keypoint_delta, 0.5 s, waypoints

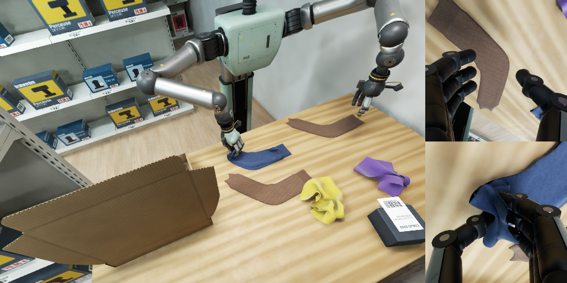R 19 762 601, 16 98 -10, 82 -19 -54, 6, tips 0 -11 143, 23 9 145, 0 13 146, -23 10 145. L 602 624 686, 0 100 0, -42 0 -91, 50, tips 0 35 145, 23 -33 147, 0 -33 146, -23 -33 147. Base. Camera 805, -9 74 66, 99 12 0

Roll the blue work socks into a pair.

R550492470433493542423510549t500506498i500499499m500495498r500499500 L501500500498500500498500500t500500500i500500500m500500500r500500500 B500500500
